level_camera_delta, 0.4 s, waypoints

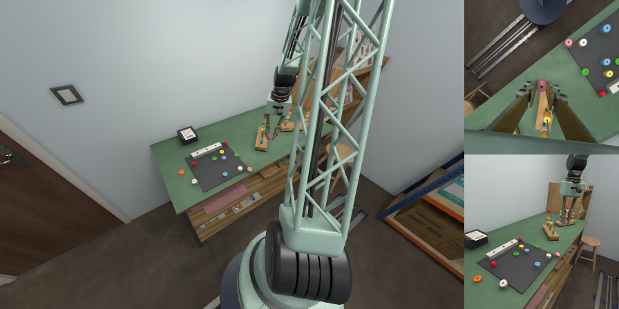R 236 597 737, 0 100 0, -98 0 22, 26. Camera 785, 0 72 69, 100 0 0

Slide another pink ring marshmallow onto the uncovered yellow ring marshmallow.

R496452567500500500496
